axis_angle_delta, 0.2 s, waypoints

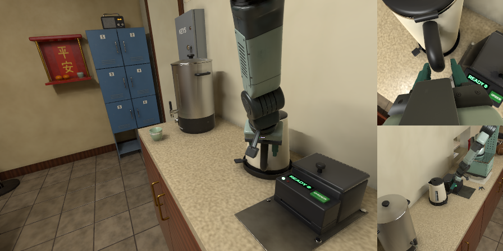R 457 -76 141, 33 -40 -85, -77 -64 0, 50. Camera 60 328 450, 87 -35 -36, -41 -91 -10

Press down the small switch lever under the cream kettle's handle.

position: -1.5 3.7 -0.1; rotation: 0.20 0.15 -0.97 2.9; gripper: 4.1
